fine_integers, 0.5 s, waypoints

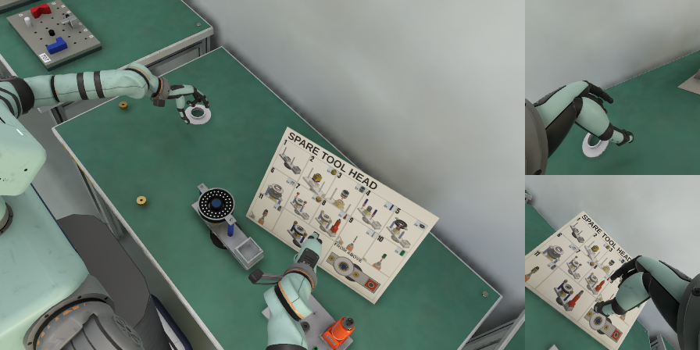R 477 -263 212, 40 21 -89, 87 24 44, 33, tips 12 8 105, 13 71 105, 5 37 62. L 552 262 142, 19 -46 -87, -98 -9 -17, 42, tips 13 -2 105, 13 -76 105, 5 -36 62. Base. Camera 88 -429 1080, 42 36 -83, 75 -65 10
47660,-26336,21167,17209,23084,6151,3269,1241,841,10478,1295,7065,10535,504,3676,6249,55243,26227,14209,20613,-19687,6879,4208,1269,-178,10459,1266,-7645,10510,521,-3648,6245,0,0,0

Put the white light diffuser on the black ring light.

48153,-27465,21320,17732,22666,6211,3229,1201,921,10436,1301,6997,10538,471,3698,6263,58003,35454,9930,25914,-12574,7384,4180,1276,-242,10457,1271,-7621,10505,520,-3659,6273,-10,10,2
